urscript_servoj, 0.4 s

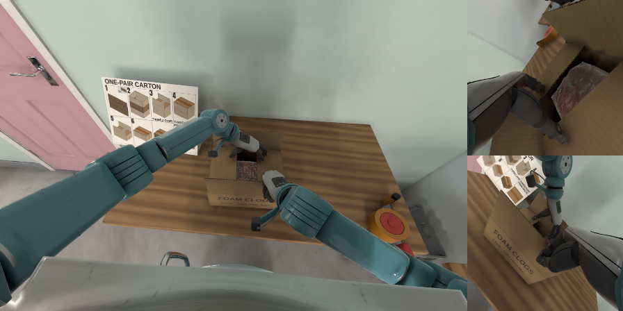R joints 17 27 -57 130 -4 -89 52, 336 -78 1006, 6 1 -100, 98 18 6, 0, tips 13 49 122, 21 48 124, 5 49 124. L joints 53 4 -61 48 76 -53 -69, 523 -15 937, 17 -1 -99, -1 100 -1, 96, tips 15 12 123, 21 -106 124, 4 -106 125. Torso joints 477. Base. Head 4 54. Camera 97 5 1524, 59 4 -81, 7 -100 0
servoj([0.2925, 0.4786, -0.9995, 2.2757, -0.0730, -1.5514, 0.9120]) # right
rq_move(255) # right
set_thumb([0.013, 0.049, 0.122]) # right
set_index([0.021, 0.048, 0.124]) # right
set_middle([0.005, 0.049, 0.124]) # right
servoj([0.9225, 0.0739, -1.0625, 0.8312, 1.3214, -0.9189, -1.1968]) # left
rq_move(0) # left
set_thumb([0.015, 0.012, 0.123]) # left
set_index([0.021, -0.106, 0.124]) # left
set_middle([0.004, -0.106, 0.125]) # left
set_torso([0.477])
set_base([0.000, 0.000, 0.0000])
set_head([0.0701, 0.9423])

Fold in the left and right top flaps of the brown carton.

servoj([0.2628, 0.4875, -1.0145, 2.2439, -0.1129, -1.4891, 0.9306]) # right
set_thumb([0.019, 0.073, 0.108]) # right
set_index([0.018, 0.029, 0.114]) # right
set_middle([0.005, 0.039, 0.118]) # right
servoj([0.9175, 0.0141, -1.0408, 0.6844, 1.3505, -0.8845, -1.3122]) # left
set_index([0.021, -0.107, 0.124]) # left
set_head([0.0683, 0.9428])
